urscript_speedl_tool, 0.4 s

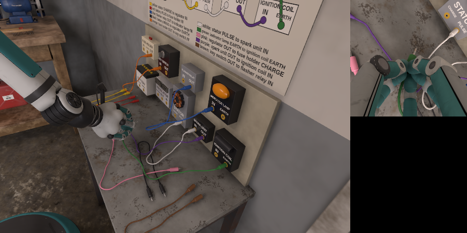R -133 463 567, 44 67 60, 64 23 -73, 6, tips 0 -12 146, 9 -4 145, 8 8 146, -4 10 145, -9 -5 145. Base. Camera 553, 3 59 80, 100 -5 0

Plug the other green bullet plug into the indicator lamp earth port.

speedl(in_tool([0.000, 0.081, -0.098, -0.17, 0.09, 0.26]), a=5)
rq_move(255)
set_thumb([0.000, 0.000, 0.000])
set_index([0.000, 0.000, 0.000])
set_middle([0.000, 0.000, 0.000])
set_ring([0.000, 0.000, 0.000])
set_little([0.000, 0.000, 0.000])
set_base([0.000, 0.000, 0.000])
